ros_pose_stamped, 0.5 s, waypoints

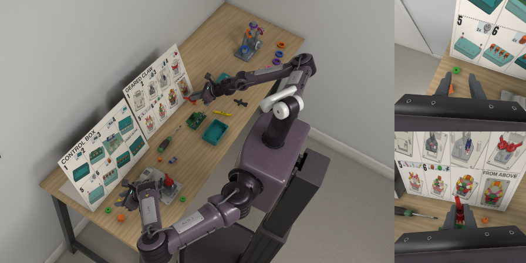R 508 -399 141, 73 14 -67, 18 -98 0, 14. L 508 254 115, 63 12 -77, 18 -98 0, 36. Base. Camera 35 914 1674, 18 -58 -79, -88 -45 13
right_pose: {position: {x: 0.5081, y: -0.3986, z: 0.1409}, orientation: {x: -0.910, y: -0.084, z: -0.404, w: 0.038}}
right_gripper: {position: 0.0145}
left_pose: {position: {x: 0.5080, y: 0.2544, z: 0.1153}, orientation: {x: -0.936, y: -0.086, z: -0.341, w: 0.034}}
left_gripper: {position: 0.0361}
base: {forward: 0.0000, left: 0.0000, turn_left: 0.000}

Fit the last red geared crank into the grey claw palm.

right_pose: {position: {x: 0.4632, y: -0.2107, z: 0.1398}, orientation: {x: -0.903, y: -0.139, z: -0.400, w: 0.065}}
right_gripper: {position: 0.0000}
left_pose: {position: {x: 0.5081, y: 0.2546, z: 0.1153}, orientation: {x: -0.936, y: -0.086, z: -0.341, w: 0.033}}
base: {forward: 0.0001, left: 0.0000, turn_left: 0.000}
